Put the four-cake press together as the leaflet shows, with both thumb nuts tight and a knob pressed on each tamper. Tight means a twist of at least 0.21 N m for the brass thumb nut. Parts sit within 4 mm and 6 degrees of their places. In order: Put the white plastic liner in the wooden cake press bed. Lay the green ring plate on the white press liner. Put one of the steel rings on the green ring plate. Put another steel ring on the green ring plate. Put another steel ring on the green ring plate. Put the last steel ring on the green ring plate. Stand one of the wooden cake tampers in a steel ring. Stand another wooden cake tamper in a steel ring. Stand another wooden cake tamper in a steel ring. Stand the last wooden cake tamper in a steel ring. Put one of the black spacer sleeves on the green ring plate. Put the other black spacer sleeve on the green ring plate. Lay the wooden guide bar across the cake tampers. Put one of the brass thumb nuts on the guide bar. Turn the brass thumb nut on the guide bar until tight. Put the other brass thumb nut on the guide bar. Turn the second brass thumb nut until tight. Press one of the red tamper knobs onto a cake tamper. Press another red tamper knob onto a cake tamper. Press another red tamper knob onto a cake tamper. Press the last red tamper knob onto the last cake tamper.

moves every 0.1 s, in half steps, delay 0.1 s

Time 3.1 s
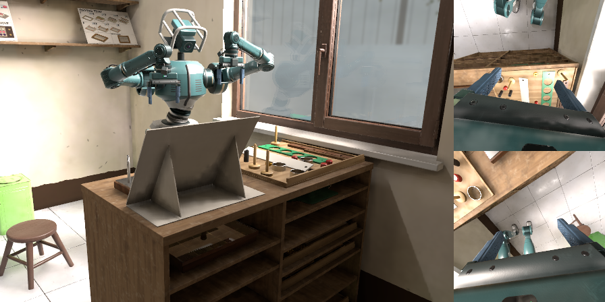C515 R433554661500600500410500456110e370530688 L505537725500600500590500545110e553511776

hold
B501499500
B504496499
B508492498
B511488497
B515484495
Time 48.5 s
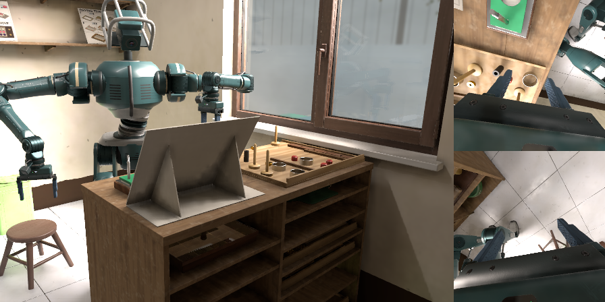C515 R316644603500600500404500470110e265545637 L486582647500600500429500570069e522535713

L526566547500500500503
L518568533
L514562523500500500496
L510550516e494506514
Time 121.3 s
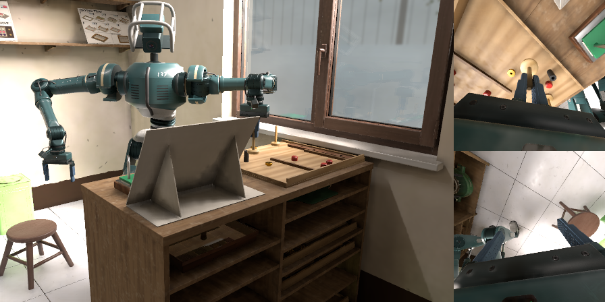C515 R313644658500600500400500509110e279546709 L529580624500600499405501530011e548534697

L427484453501514501500
L419498447500516500500e480506416
L415502449499518499500
L413502450500518500500e472502419
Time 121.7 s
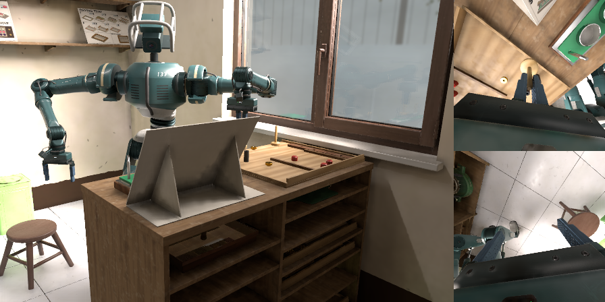C515 R313644658500600500400500509110e280545708 L512575614500600500409500541011e544537676

Re498508504 L412500452500516500500
L412496452500516500500e458502419
Re500504503 L412496454500514500500
L410494456499514501500e451492428
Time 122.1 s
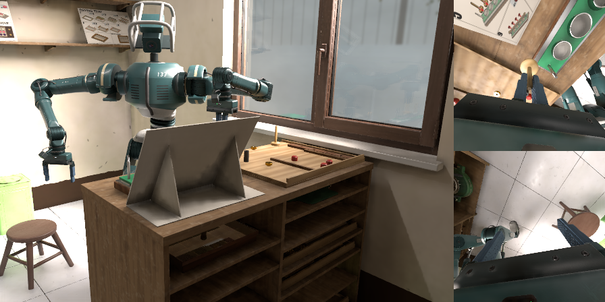C515 R313644658500600500400500509110e280545708 L493575603501600501415500552011e535538658

Re498506504 L410500459499514501500
L413494456499514501500e443492435
L415500457500514500500
L410496456497514500500
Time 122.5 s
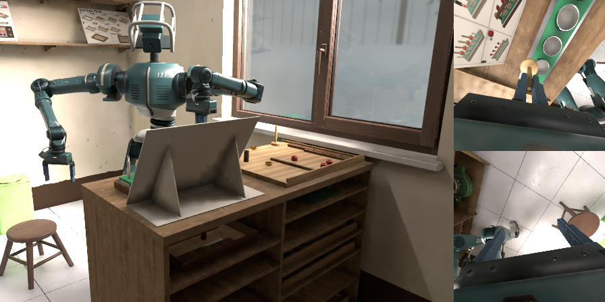C515 R313644658500600500400500509110e279546709 L476575595500600501420500559011e526539647

L409498457499512499500
L412492457500512500500
L419494462500512500500
L431500466499510501500
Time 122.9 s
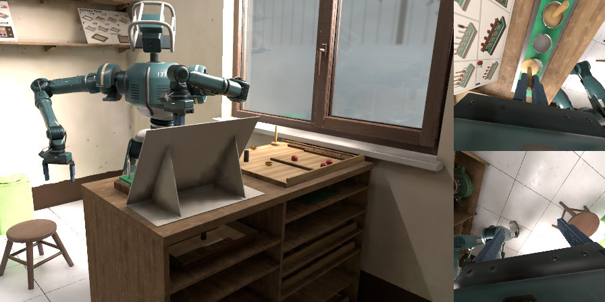C515 R313644658500600500400500509110e279546709 L455573584501600501427500568011e506536632

L447512473499508501500
L464522482
L480532491500502500500
L493534498
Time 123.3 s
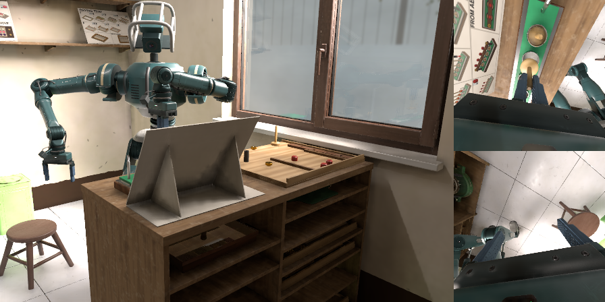C515 R313644658500600500400500509110e279546709 L444576578500600500430500571011e498537628

L499532501
L499524501
L499514501
hold
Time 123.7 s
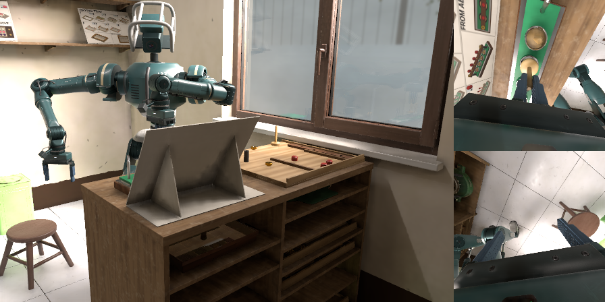C515 R313644658500600500400500509110e279546709 L444582579500600500430500571011e498540629

hold
hold
L501500499
L501504499
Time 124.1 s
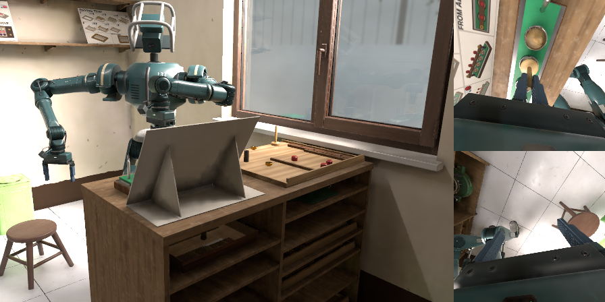C515 R313644658500600500400500509110e279546709 L444583579500600500430500571011e498540629

L500506497
L500508497
L500508500
L500508503
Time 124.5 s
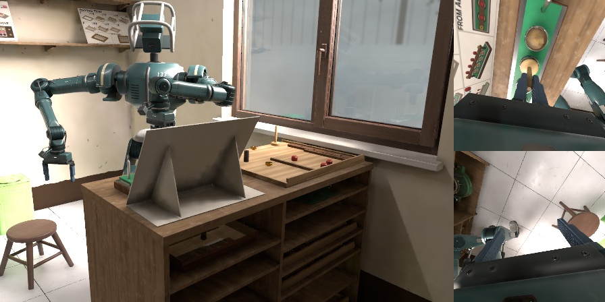C515 R313644658500600500400500509110e279546709 L444584578500600500430500571011e498541629

L501508501
L501506501
L500504500
hold
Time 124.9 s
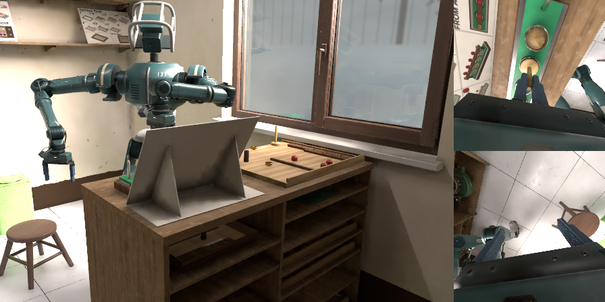C515 R313644658500600500400500509110e279546709 L444586579500600500430500571011e498541629

hold
hold
L501504501
L501510501
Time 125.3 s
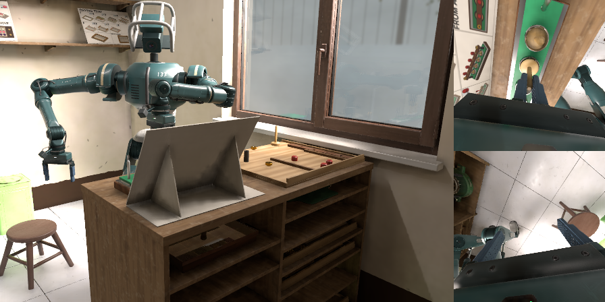C515 R313644658500600500400500509110e279546709 L444586578500600500430500571011e498541629

L503514500
L501514499
L500514500
L500514500
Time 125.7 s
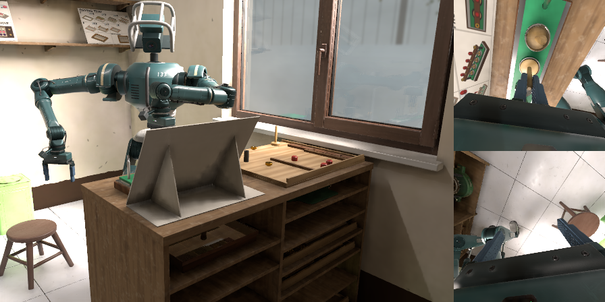C515 R313644658500600500400500509110e279546709 L444589579501600500430500571011e499543629

L500510500
L500508500
hold
hold
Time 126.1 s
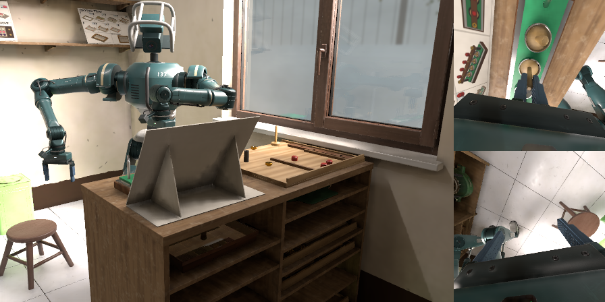C515 R313644658500600500400500509110e279546709 L444591579500600500430500571011e499544629

L500502500500500500517
hold
hold
hold
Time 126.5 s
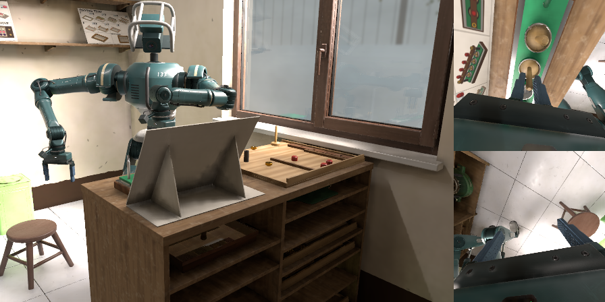C515 R313644658500600500400500509110e279546709 L444591579500600500430500571027e499544629

hold
hold
L497484500
L497468500
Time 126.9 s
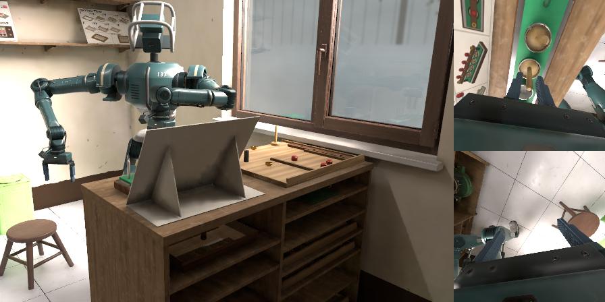C515 R313644658500600500400500509110e279546709 L444591579501600500430500571028e499543629

L500454500
L507446504
L528446523
L549452545500498500500
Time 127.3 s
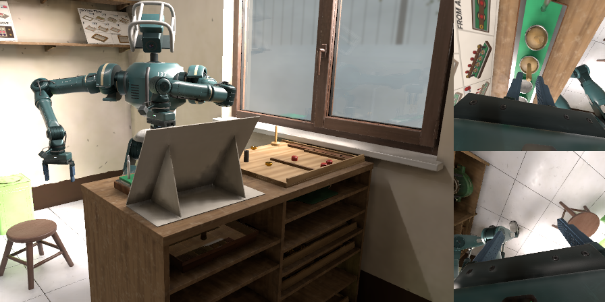C515 R313644658500600500400500509110e279546709 L445581579500600500430500571028e501539630

L564474558500494500500
L572496564500492500500
L576504565500490500500
L575502567501490501500
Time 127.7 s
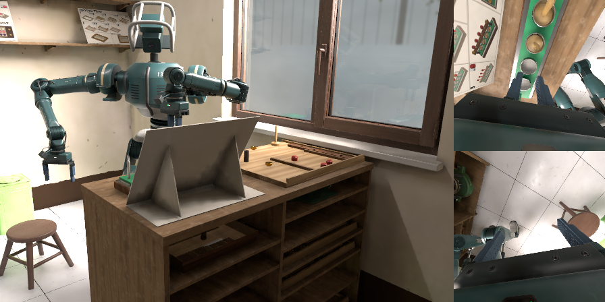C515 R313644658500600500400500509110e279546709 L459576592500600499427501568028e518539640

L576500568503490500500
L576500568501490499500
L568500562501492499500
L556498552503494500500
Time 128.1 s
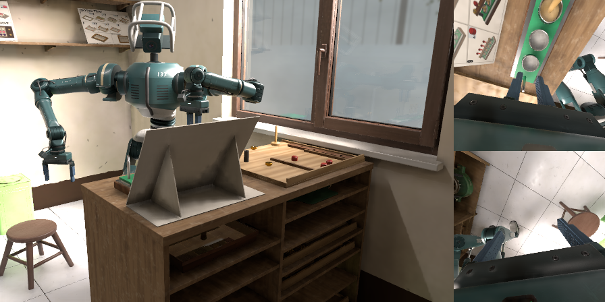C515 R313644658500600500400500509110e279545709 L473576605500600499423501563028e530539651

L540498536501494501500
L529498525
L514500514
hold
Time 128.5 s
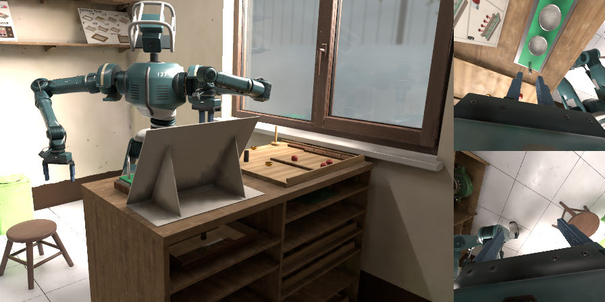C515 R313644658500600500400500509110e279545709 L483575614500600499420500560028e538538662

hold
hold
B501499501
B505495509
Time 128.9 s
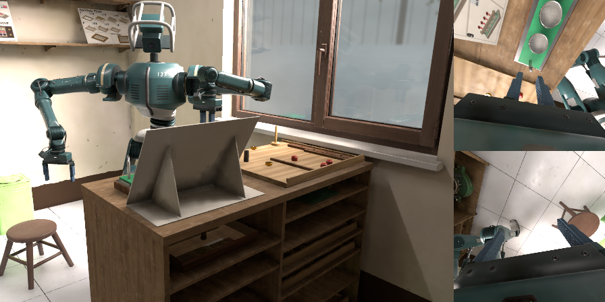C515 R313644658500600500400500509110e279546708 L483575614500600500420500560028e538538662

B511488524
B519480539
B525474550
B527472554
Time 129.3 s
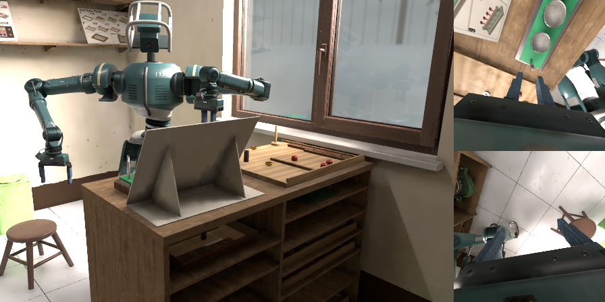C515 R312644644500600500400500501110e273545688 L485575615500600499415500553028e535538669

B526473553
B522478545
B516484532
B507493515
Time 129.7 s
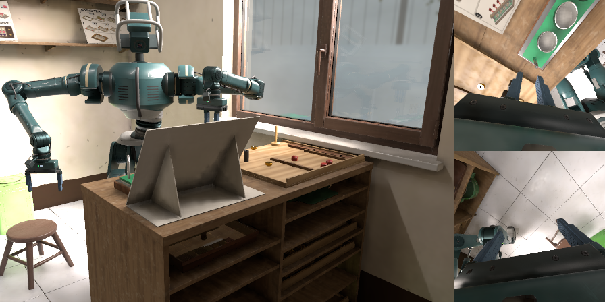C515 R313644620500600500401500486110e268546660 L488575616500600500408500540028e530538677

hold
hold
hold
hold
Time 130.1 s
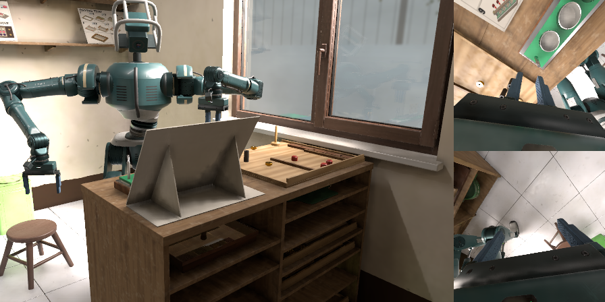C515 R313644618500600500401500485110e268546659 L489575617500600500408500539028e530538677

hold
hold
L504502510
L511502523500498500500
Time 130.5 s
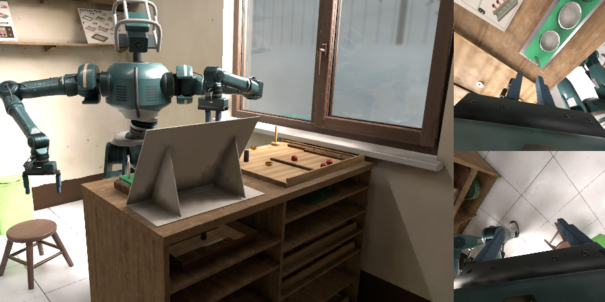C515 R313644618500600500401500485110e268546659 L489575617500600500408500539028e530538678

L518502539500494500500
L523502553500494500500
L531502564500494500500
L537502573500492500500
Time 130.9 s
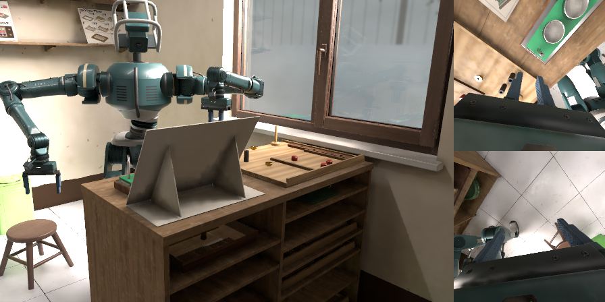C515 R313644618500600500401500485110e268546659 L492576625500600499407500536028e532538686

L538502577500490500500
L537504579501492501500
L534506578503492500500
L531506576501492499500
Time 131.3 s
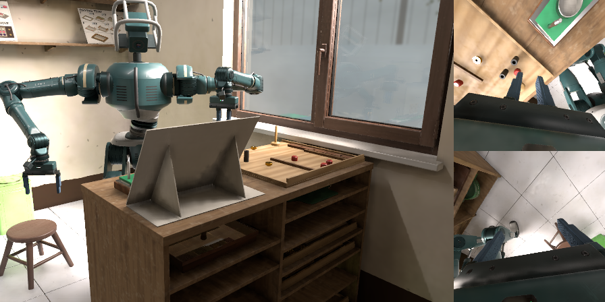C515 R313644618500600500401500485110e268545659 L501577643500600499405500530028e531534713

L531504576500492500500
L532502571500490500500e467492596
L531502564500492500500
L527506554501494501500
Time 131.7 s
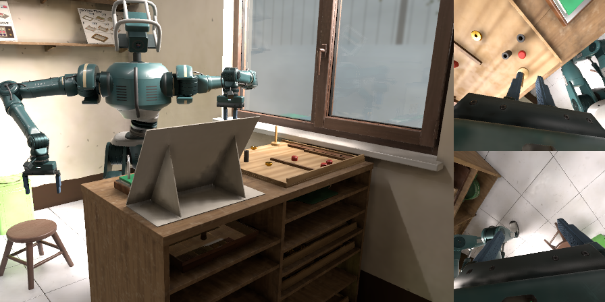C515 R313644618500600500401500485110e268545659 L506577658500600499403500524028e526532730

L520516544503494500500
L515526533
L512530521
L510528513
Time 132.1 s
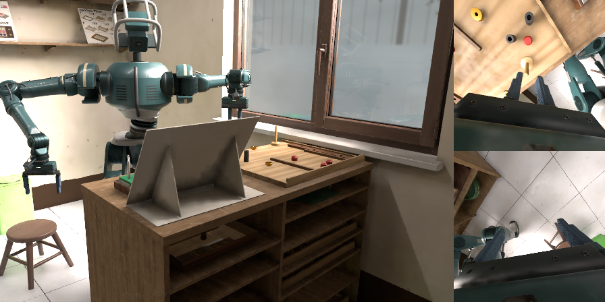C515 R313644618500600500401500485110e268545659 L511582668500600500402500520028e519530743

L507522507
L504516504
hold
L499502501
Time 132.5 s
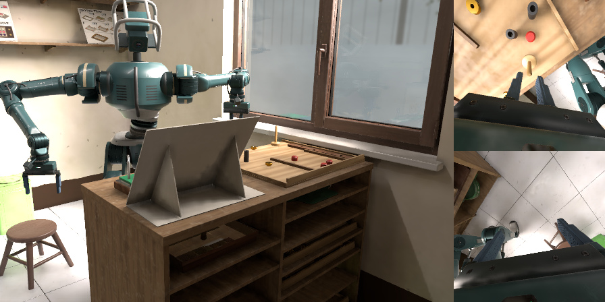C515 R313644618500600500401500485110e268545659 L512586669500600500402500520028e518530744

hold
L500500500
hold
L501506499
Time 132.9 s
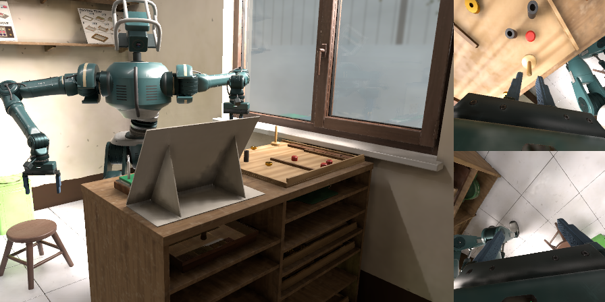C515 R313644618500600500401500485110e268545659 L512586670500600500402500520028e517530744

L500514497
L499524499
L500530500500500500503
L500532500e500504500
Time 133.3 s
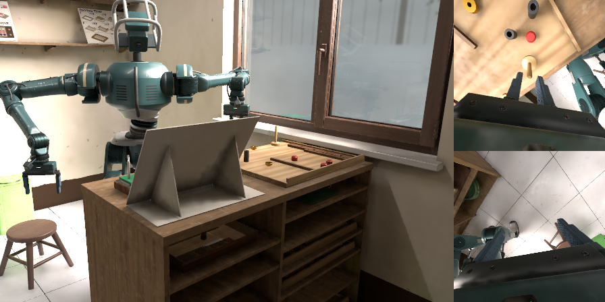C515 R313644618500600500401500485110e268545659 L512590669500600500402500520028e518529744

L500530500
L500524500499500499496
L500520500499500499495
L499518501
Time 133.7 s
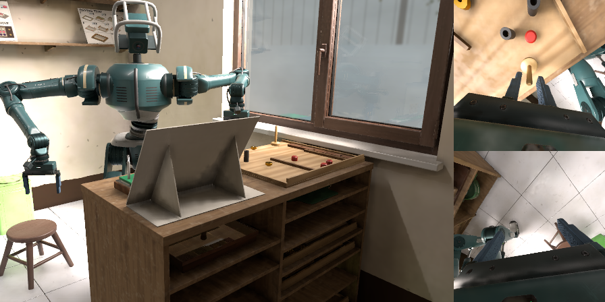C515 R313644618500600500401500485110e268546659 L512596669501600500402501520026e518530743

L500512500
L500506500
hold
hold
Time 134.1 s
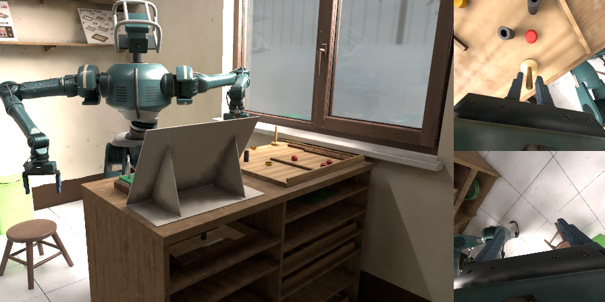C515 R313644618500600500401500485110e268546659 L512598669501600500402501520026e518529743

hold
L500500500500500500493
hold
hold
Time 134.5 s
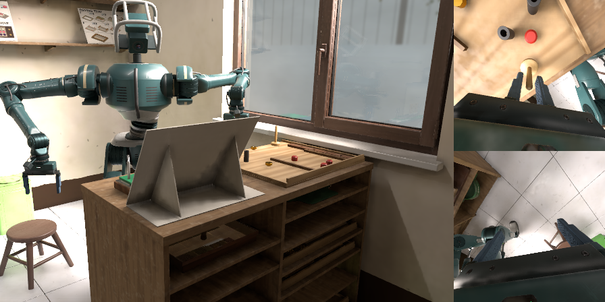C515 R313644618500600500401500485110e268546659 L512598669501600500402501520021e518529743

hold
L500498500500500500493
hold
L500500500500500500496
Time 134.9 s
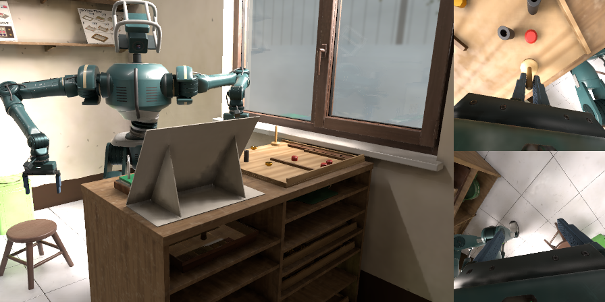C515 R313644618500600500401500485110e268546659 L512598669501600500402501520012e518529743

hold
L500500500500500500496
hold
hold
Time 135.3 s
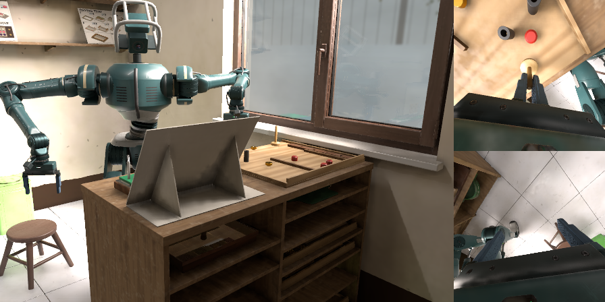C515 R313644618500600500401500485110e268546659 L512598669501600500402501520011e518529743

hold
Re503492494 L501488499e501484499
L504474496
L506458494
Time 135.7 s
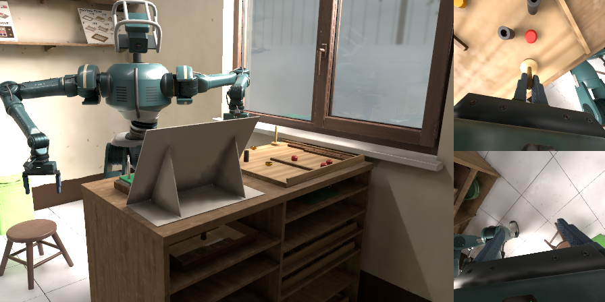C515 R313644618500600500401500485110e268545659 L513596669501600500402501520011e518527743

L504444493
L502432490
L495432486501502501500
L484444474501506501500
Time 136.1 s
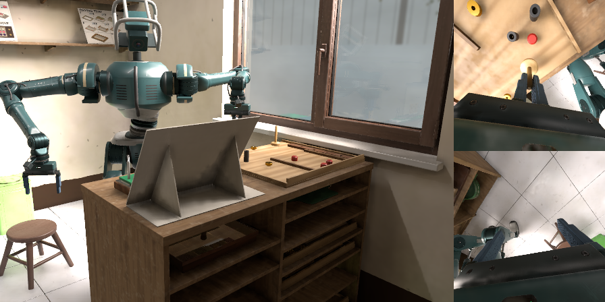C515 R313644618500600500401500485110e268545659 L513583667501600500402501520011e519528742

L474458461500510500500e532514450
L459478448500514500500
L446494441500518500500
L440500438500518500500
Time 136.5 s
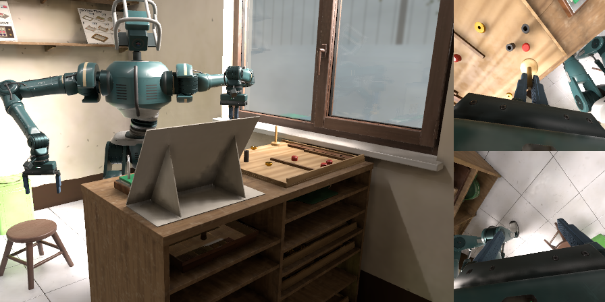C515 R313644618500600500401500485110e268545659 L506576658500600500404500529011e527530727

L438500438499518501500
L436500439499518501500
L435502438500518500500
L432500435500518500500
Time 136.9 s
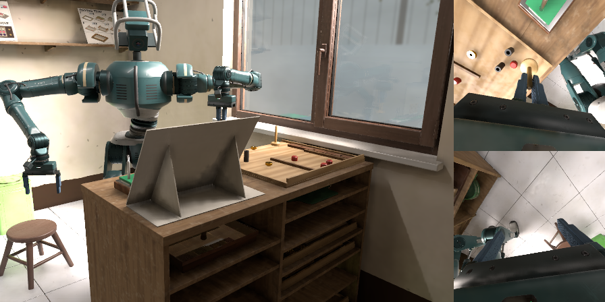C515 R313644618500600500401500485110e268545659 L494576646500600500408500540011e532533710

L431500434499518501500
L436498434499518501500
L442498434500518500500
L445496434500518500500
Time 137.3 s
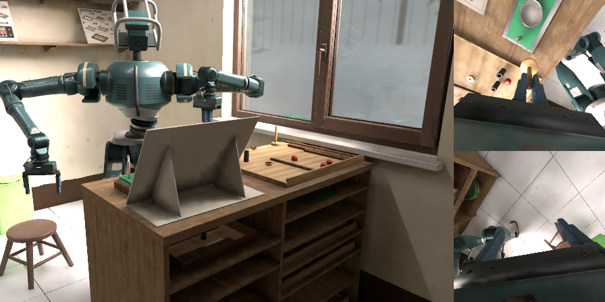C515 R313644618500600500401500485110e268545659 L479576630500600500416500554011e530539678

L448492431500516500500
L455490427500514500500e464496416
L459492423497514500500e463480427
L461492419497512500500
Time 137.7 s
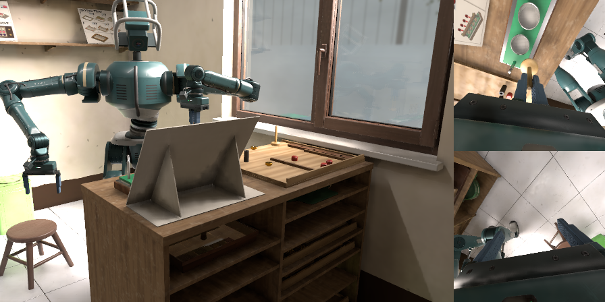C515 R313644618500600500401500484110e268546659 L468575615500600501422500563011e522538659

L462492417497512500500e455484433
L466498422500510500500e457476444
L473502432499510501500
L481514449497508500500
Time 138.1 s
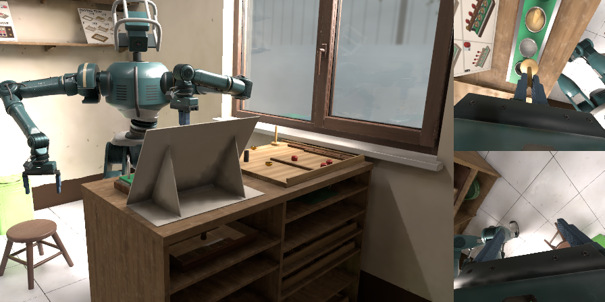C515 R313644618500600500401500485110e268544658 L461573597500600501428500569011e513534646

L488526470
L493532487
L497534497
L497528500
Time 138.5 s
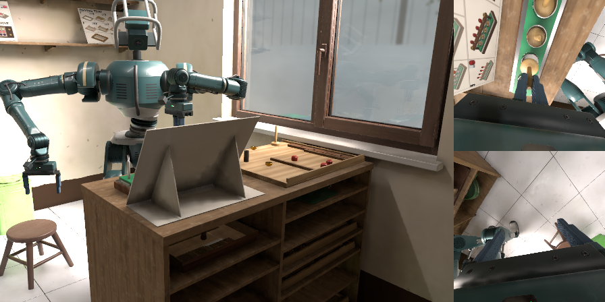C515 R313644618500600500401500485110e268544658 L458578592501600500430501571011e511536644

L499520501
L499510501
hold
L500500500
